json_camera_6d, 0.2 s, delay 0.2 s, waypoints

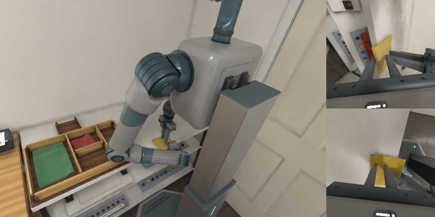R 9 206 1222, -13 82 56, 60 52 -61, 24. L 27 251 1178, -30 -5 95, -23 -97 -12, 38. Base. Camera 855, 12 -82 -56
{"right": {"position": [0.009, 0.206, 1.222], "rotation": [0.791, -0.259, 0.555, 0.598, 0.516, -0.613], "gripper": 0.024}, "left": {"position": [0.027, 0.251, 1.178], "rotation": [-0.928, 0.253, -0.274, -0.228, -0.966, -0.121], "gripper": 0.038}, "base": [0.000, 0.000, 0.000]}

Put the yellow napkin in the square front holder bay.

{"right": {"position": [0.010, 0.210, 1.223], "rotation": [0.792, -0.260, 0.552, 0.599, 0.509, -0.619], "gripper": 0.023}, "left": {"position": [0.028, 0.248, 1.174], "rotation": [-0.930, 0.253, -0.267, -0.233, -0.967, -0.108], "gripper": 0.028}, "base": [0.000, 0.000, -0.001]}
